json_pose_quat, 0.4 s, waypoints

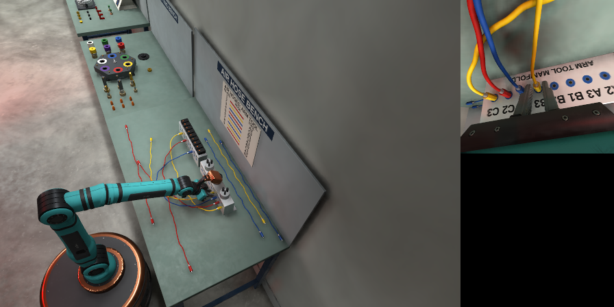R 735 -154 59, 65 -14 -74, 20 98 0, 21. Base. Camera 204 -811 1450, 45 45 -77, 78 -62 9
{"arm": {"position": [0.735, -0.154, 0.059], "rotation": [0.356, 0.096, 0.929, -0.037], "gripper": 0.021}, "base": [0.000, 0.000, 0.000]}

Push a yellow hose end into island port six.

{"arm": {"position": [0.718, -0.128, 0.079], "rotation": [0.359, 0.095, 0.928, -0.036]}}
